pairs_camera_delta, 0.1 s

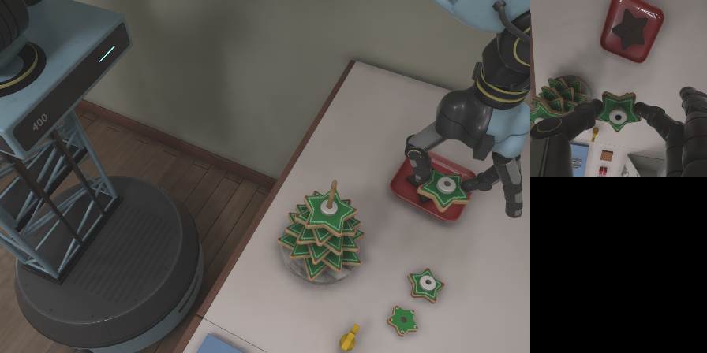R 288 0 671, 0 59 81, 95 24 -18, 45, tips 0 -35 176, 30 99 175, 0 33 178, -30 99 175. Camera 759, 0 -58 -81

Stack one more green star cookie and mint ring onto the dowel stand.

position x=-23 y=-22 z=-34 rotation rx=+0.0 ry=-0.1 rz=+0.7 grip=-15 thumb thumb_x=+0 thumb_y=+6 thumb_z=-1 index index_x=+0 index_y=+0 index_z=+0 middle middle_x=+0 middle_y=-9 middle_z=-2 ring ring_x=+0 ring_y=+0 ring_z=+0
